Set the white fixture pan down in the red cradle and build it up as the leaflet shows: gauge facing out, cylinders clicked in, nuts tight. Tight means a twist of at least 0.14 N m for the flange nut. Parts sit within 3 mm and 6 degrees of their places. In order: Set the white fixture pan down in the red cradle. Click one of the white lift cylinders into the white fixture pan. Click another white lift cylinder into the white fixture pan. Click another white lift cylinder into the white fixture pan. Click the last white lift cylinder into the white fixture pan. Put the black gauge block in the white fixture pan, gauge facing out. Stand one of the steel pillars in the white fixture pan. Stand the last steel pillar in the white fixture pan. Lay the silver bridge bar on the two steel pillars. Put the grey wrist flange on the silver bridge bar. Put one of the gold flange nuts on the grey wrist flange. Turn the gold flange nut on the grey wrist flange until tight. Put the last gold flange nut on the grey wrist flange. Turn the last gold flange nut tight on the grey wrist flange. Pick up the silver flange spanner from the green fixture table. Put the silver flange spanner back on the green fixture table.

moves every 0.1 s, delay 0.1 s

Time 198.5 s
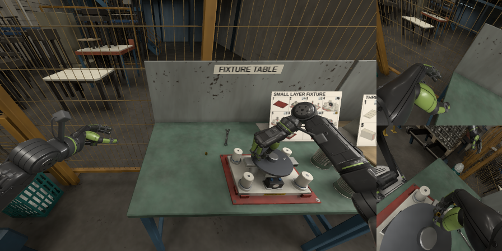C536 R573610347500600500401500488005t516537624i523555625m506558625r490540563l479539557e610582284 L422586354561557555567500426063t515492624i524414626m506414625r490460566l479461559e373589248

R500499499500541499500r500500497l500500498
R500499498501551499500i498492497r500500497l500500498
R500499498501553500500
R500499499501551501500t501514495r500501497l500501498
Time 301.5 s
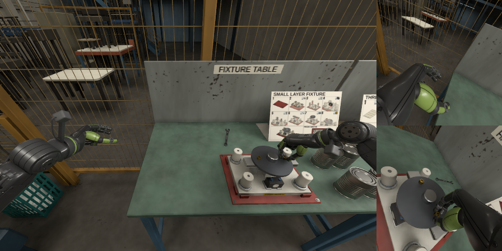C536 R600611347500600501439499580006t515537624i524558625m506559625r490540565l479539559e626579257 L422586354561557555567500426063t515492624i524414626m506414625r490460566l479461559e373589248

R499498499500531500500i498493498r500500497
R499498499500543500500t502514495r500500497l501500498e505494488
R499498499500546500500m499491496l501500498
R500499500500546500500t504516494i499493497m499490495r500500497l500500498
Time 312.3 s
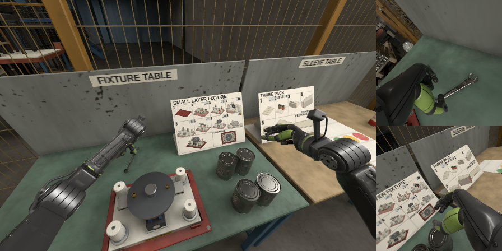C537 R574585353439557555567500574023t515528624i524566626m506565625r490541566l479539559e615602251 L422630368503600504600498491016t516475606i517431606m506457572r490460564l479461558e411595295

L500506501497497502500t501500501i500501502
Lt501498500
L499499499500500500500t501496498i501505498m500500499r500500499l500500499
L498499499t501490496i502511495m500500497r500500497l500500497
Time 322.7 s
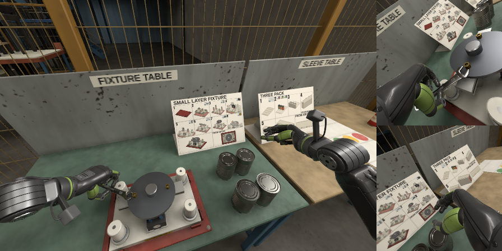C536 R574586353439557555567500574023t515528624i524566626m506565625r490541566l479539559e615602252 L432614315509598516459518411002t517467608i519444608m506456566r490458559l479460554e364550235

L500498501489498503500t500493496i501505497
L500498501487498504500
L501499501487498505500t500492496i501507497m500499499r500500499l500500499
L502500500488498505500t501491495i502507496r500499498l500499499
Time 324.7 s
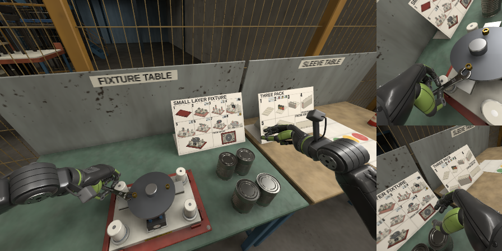C536 R574586353439557555567500574023t515528624i524566626m506565625r490541566l479539559e615602252 L431613314501600498470498404003t517467607i520444608m506455563r489457556l478458551e365560242

L505499499
L506499499
L507499498
L509498497
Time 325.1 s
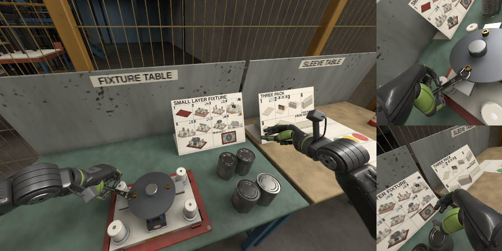C536 R574586353439558555567500574023t515528624i524566626m506565625r490541566l479539559e616602252 L433614314501600498471498404003t516467607i520443608m506455563r489457556l478458551e365562243

L508498498t504490495i500508496
hold
hold
hold
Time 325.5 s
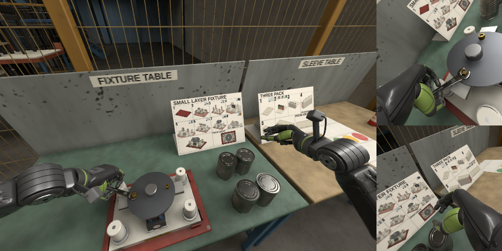C536 R574586353439557555567500574023t515528624i524566626m506565625r490541566l479539559e615602252 L435614313501600498470498404003t516467607i519443608m506455563r489457556l478458551e365565245

L500499501500502500500
L501499502500504500500
L502499503500505500500
L502499503500506500500
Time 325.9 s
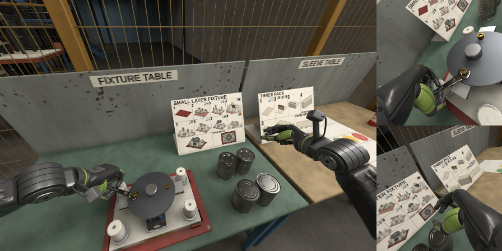C536 R574586353439557555567500574023t515528624i524566626m506565625r490541566l479539559e615602252 L435614314501600498467498405003t517467607i519444608m506455563r489457556l478458551e365565245

L502499503500506500500
L502499503500505500500
Lt502491495i501505497
Lt501494496i500503498m500501502r500500501l501500501
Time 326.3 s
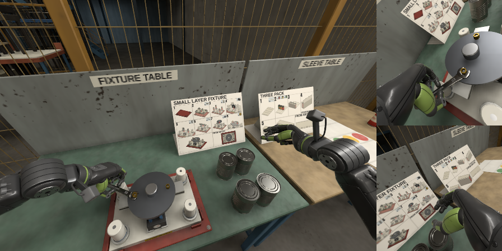C536 R574586353439557555567500574023t515528624i524566626m506565625r490541566l479539559e615602252 L436614315501600497459498409003t518467608i519444608m506455563r489457556l478458551e366566246

Lm500501503r500501503l501501502
hold
Lm500500503r500501503l501501502
L501499501500501500500
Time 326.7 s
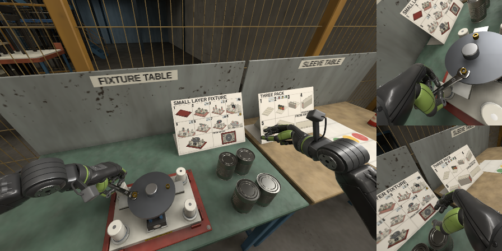C536 R574586353439557555567500574023t515528624i524566626m506565625r490541566l479539559e615602252 L436614315501600497459498409003t518467607i519444608m506456565r490458558l478459553e366566247

L502499502500502500500l500500502
L502499502500502500500l500500501
L501499501500502500500
L501499501
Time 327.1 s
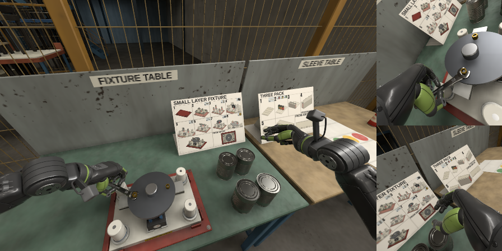C536 R574586353439557555567500574023t515528624i524566626m506565625r490541566l479539559e615602252 L436614316501600497457498410003t518467607i519444608m506456567r490459560l478460555e366567247

hold
hold
L502499502500502500500
L503499503500505500500
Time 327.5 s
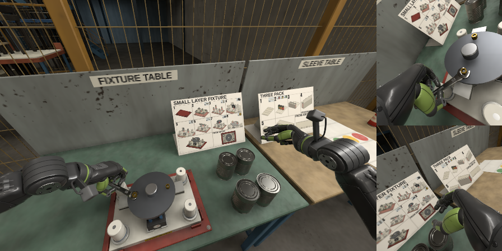C536 R574586353439557555567500574023t515528624i524566626m506565625r490541566l479539559e615602252 L436614316501600497456498410003t518467607i519444608m506456567r490459560l478460555e366567247

L503499504500506500500
L504499504500506500500
L504499504500506500500
L504499503500506500500
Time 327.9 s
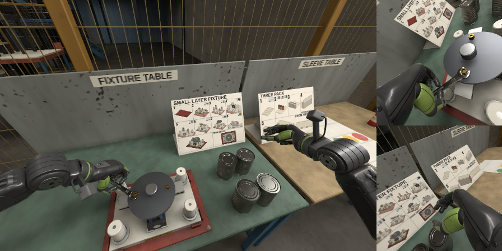C536 R574586353439557555567500574023t515528624i524566626m506565625r490541566l479539559e615602252 L437614318501600497448498414003t518467607i519444608m506456567r490459560l478460555e367568249

L503498502
hold
hold
hold
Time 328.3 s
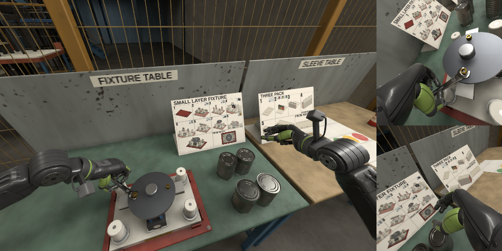C536 R574586353439557555567500574023t515528624i524566626m506565625r490541566l479539559e616602252 L437613319501600497444498417003t518467607i519444608m506456567r490459560l478460555e367569250

L503499502500504500500
L505499504500507500500
L506499505500508500500
L506499504500509500500
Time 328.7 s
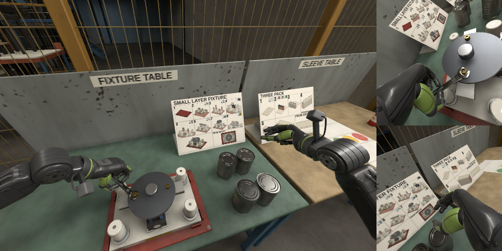C536 R574586353439557555567500574023t515528624i524566626m506565625r490541566l479539559e616602252 L438613320500600497439498420003t518467607i519444608m506456567r490459560l478460555e367571251

L506499504500509500500
L507499504500509500500
L507499504500509500500
L507499504500508500500
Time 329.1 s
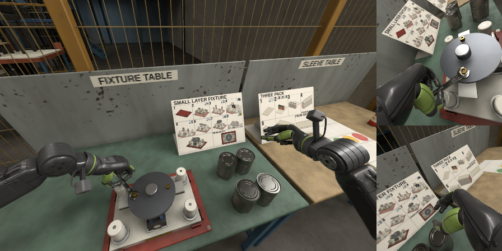C536 R574586353439557555567500574023t515528624i524566626m506565625r490541566l479539559e616602252 L440614321500600497429498429003t518467607i519444608m506456567r490459560l478460555e369573254

hold
L504498500500502500500
hold
hold
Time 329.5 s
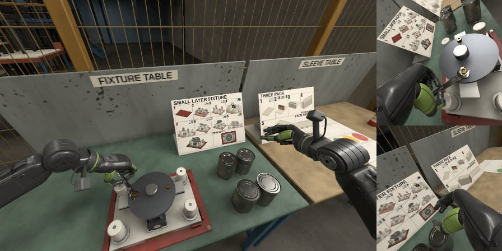C536 R574586353439557555567500574023t515528624i524566626m506565625r490541566l479539559e616602252 L441614322500600497424498435003t518467607i519444608m506456567r490459560l478460555e370575256

L502499498500496500500
L500499497500493500500
L499499496500493500500
L498498495501493500500
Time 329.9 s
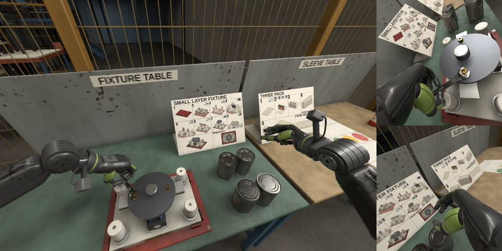C536 R574586353439557555567500574023t515528624i524566626m506565625r490541566l479539559e616602252 L440614322500600497427498431003t517467607i518444608m506456567r490459560l478460555e369574255

L499498496500495500500
Lt501493496i500504499
hold
Lt501492495i501505498m500500499r500500499l501500499
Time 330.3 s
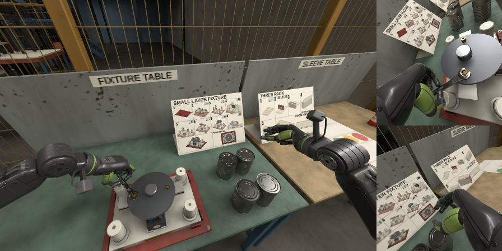C536 R574586353439557555567500574023t515528624i524566626m506565625r490541566l479539559e615602252 L439613321500600497432498427003t517467607i518443608m506456567r490459560l478460555e368573253

hold
Lt501490495i501506497m500500498r500499498l500499498
L498499499
L495499501t502489494i502508496m500500498r500499498l500499498
L492498504
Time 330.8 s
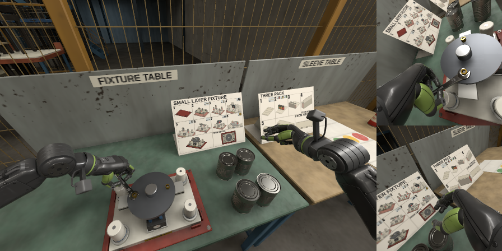C536 R574586353439557555567500574023t515528624i524566626m506565625r490541566l479539559e615602252 L439614321500600497432498427002t517466607i518443609m506456565r490458558l478459553e368573253

L490495505i501508496m500499498r500499498
L491490505
L493483506500501500500
L503482511501505500500
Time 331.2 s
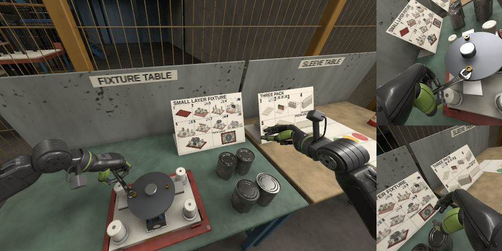C536 R574586353439557555567500574023t515528624i524566626m506565625r490541566l479539559e615602252 L436611323500600497432498427002t518466607i518443609m506455563r490457556l478458551e368572253

L518488518501511500500e513515532
L530493523500515500500t499493497i502509494e522521545
L536495525501517501500
L539496522501519500500
